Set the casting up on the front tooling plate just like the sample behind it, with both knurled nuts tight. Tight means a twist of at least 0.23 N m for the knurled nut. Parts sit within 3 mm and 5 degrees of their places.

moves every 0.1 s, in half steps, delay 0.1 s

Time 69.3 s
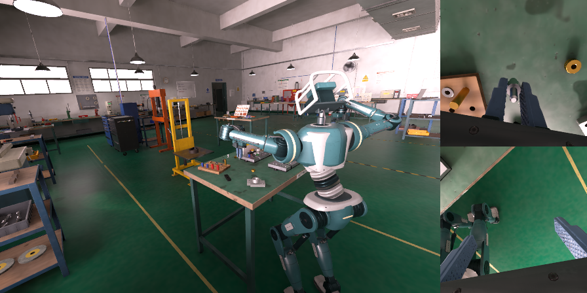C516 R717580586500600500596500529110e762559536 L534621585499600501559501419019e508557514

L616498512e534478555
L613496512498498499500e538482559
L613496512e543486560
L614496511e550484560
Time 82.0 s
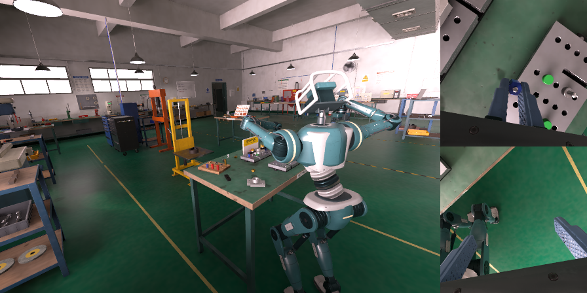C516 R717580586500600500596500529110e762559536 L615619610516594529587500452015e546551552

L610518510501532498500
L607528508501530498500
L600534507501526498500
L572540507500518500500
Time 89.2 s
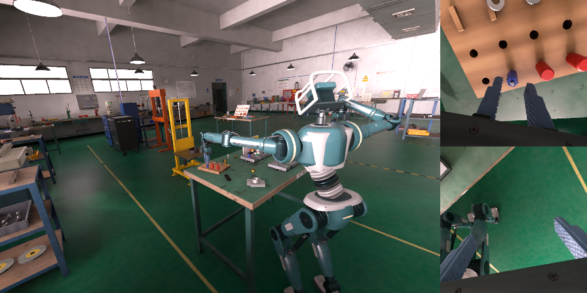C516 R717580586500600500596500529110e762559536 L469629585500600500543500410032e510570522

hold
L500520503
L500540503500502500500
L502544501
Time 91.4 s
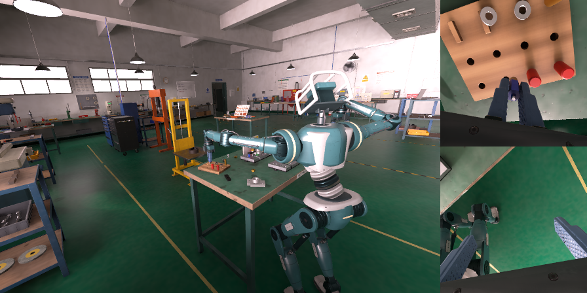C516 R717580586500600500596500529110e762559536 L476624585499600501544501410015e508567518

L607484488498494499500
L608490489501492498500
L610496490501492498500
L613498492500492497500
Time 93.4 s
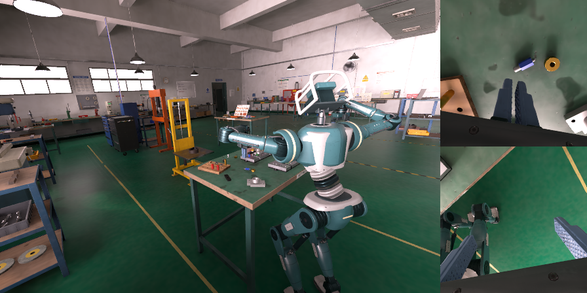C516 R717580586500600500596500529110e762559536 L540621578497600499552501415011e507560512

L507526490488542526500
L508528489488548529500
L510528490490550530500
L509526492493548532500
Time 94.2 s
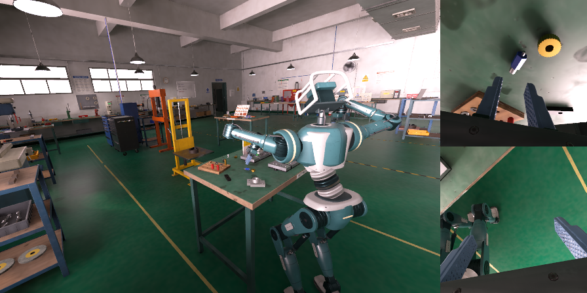C516 R717580586500600500596500529110e762559536 L543631575454589506488501401032e514558526

L507524498502522514500e513502520
L504514498502510507500e507502510
Le503500502
L500500500
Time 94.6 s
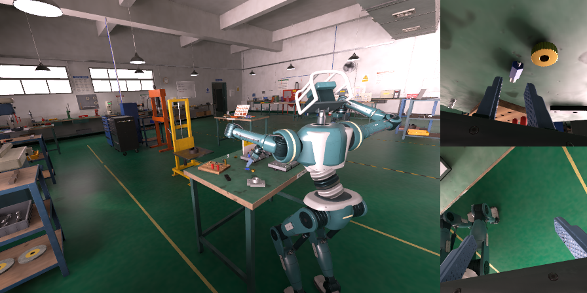C516 R717580586500600500596500529110e762559536 L545636575447584515474500403032e517558530

hold
L499504502
L497520500
L497534498
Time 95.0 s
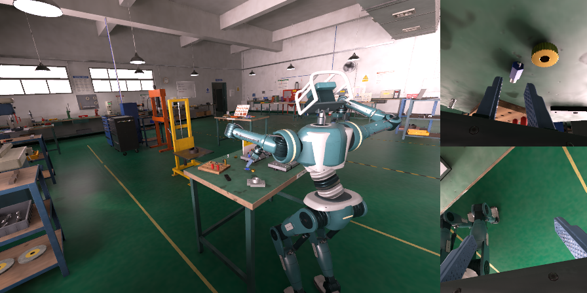C516 R717580586500600500596500529110e762560536 L544636575447584515474501403032e517558530

L498534499
L500528500
L500516500
hold
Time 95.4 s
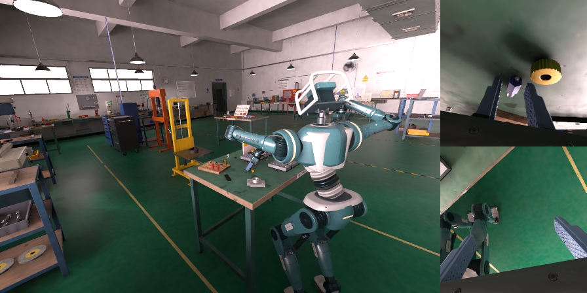C516 R717580586500600500596500529110e762560536 L544643575447584514474500403032e517561531

L498500499500500500468
hold
hold
hold
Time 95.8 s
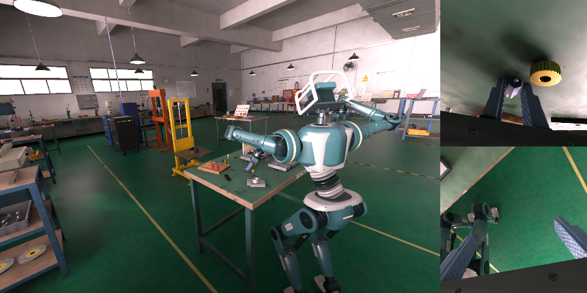C516 R717580586500600500596500529110e762560536 L544643574447584515474501403018e517562531

hold
hold
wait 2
L504482501500498497500
L512462501497496490500
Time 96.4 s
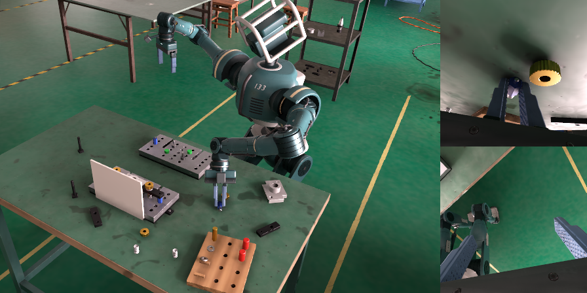C534 R446690678500600500443500582110e480669737 L511752518503584446600500506017e561671506

L491444533526492502500
L487436555541488503500
L482438571553484507500
L478446577557484509500
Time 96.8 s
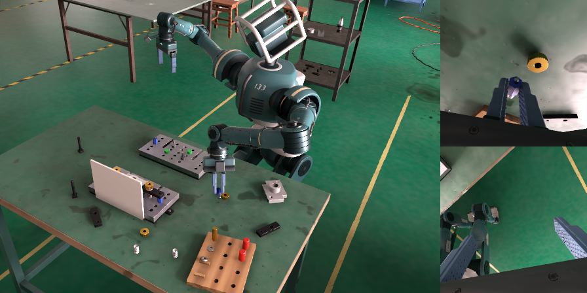C534 R446690678500600500443500582110e480669737 L509740526504594465599500512017e565667505

L475454579560482512500
L473458580558482513500e518508495
L474466582559482515500e520516493
L476478580559482518500e528526490
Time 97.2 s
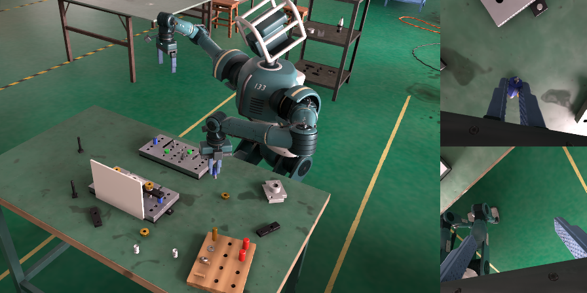C534 R446690678500600500443500582110e480669737 L504731543498600506597501525017e570667504

L476494578560482519500
L475508576558482520500
L475516576557482521500
L475518576556482524500
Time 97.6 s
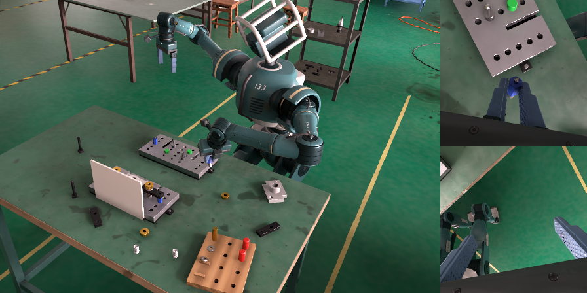C534 R446690678500600500443500582110e480669737 L499730559482587545593500537017e576675502

L474518572554482525500
L475520566550484526500
L483528549537488521500
L491534529524490513500
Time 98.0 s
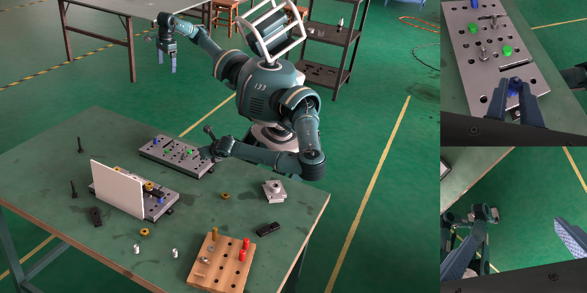C534 R446690678500600500443500582110e480669737 L494734574462561569588500548017e580688501

L496524512
L498510504504498502500
hold
L500500500
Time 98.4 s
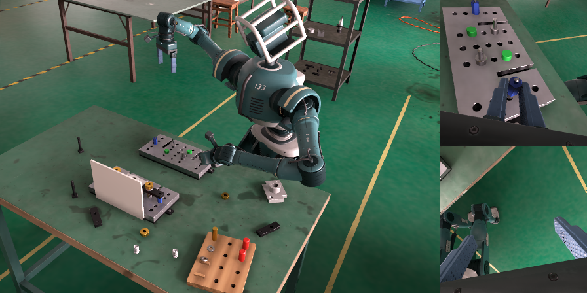C534 R446690678500600500443500582110e480669737 L493738576457554572586500551017e582694501

hold
L499500498
L497502500
L500504500
L500504500
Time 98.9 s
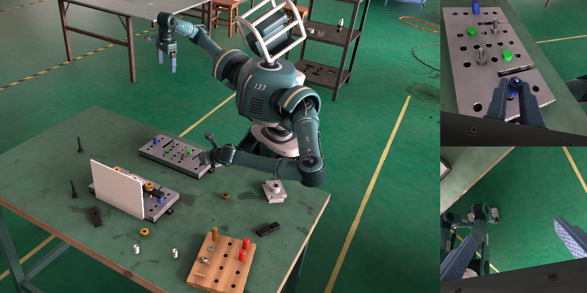C534 R446690678500600500443500582110e480669737 L493738576457554572586500551017e582695502

L502506499
L500510500
L500512500e496498501
L500512500500502500500
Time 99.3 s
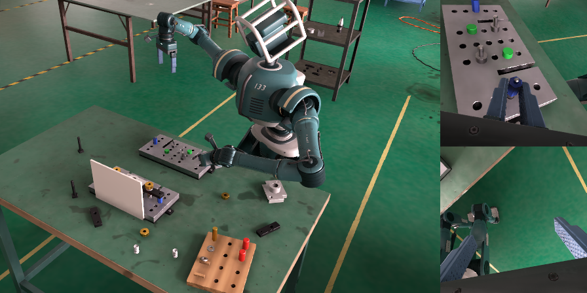C534 R446690678500600500443500582110e480669737 L493740576457554572586500551017e582695502

L500516500
L498516501
L498510501
L498510501
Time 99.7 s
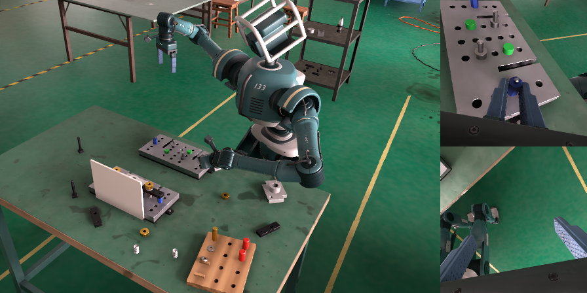C534 R446690678500600500442500582110e480669737 L493742576458554573587500550017e581696502

hold
hold
L500500500
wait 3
L500500500500500500515
L500500500500500500510
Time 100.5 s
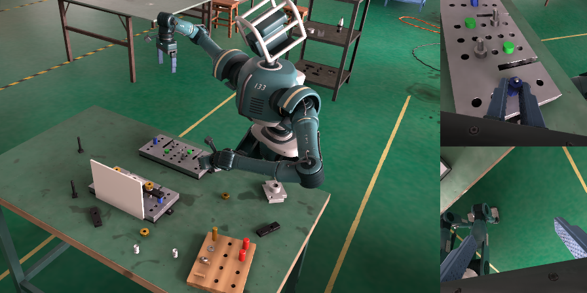C534 R446690678500600500443500582110e480669737 L493743576458554573586500550017e581696502

hold
hold
L500498500
L500482500
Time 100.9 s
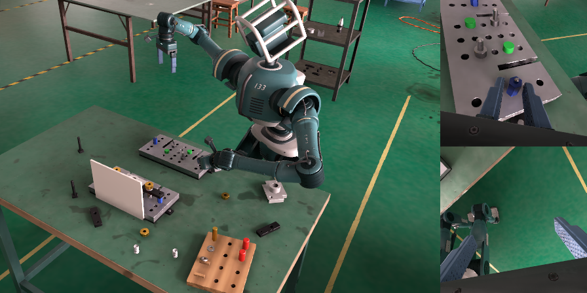C534 R446690678500600500443500582110e480669737 L493743576458554573586500550027e581696502

L500458497
L509448471492506496500
L522454441484514491507
L531470412479522491500
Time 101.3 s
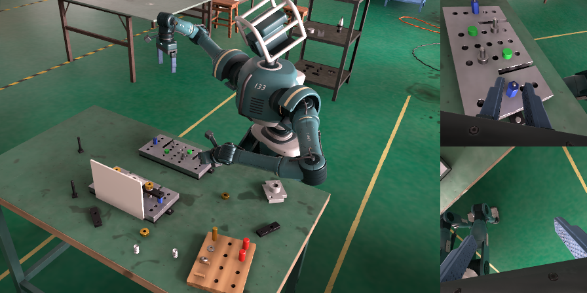C534 R446690678500600500443500582110e480669737 L494735572461558572588500548028e582693501

L541492398475526488500
L545504390472528488500e520472498
L544506389473528490500
L544504389471528491500
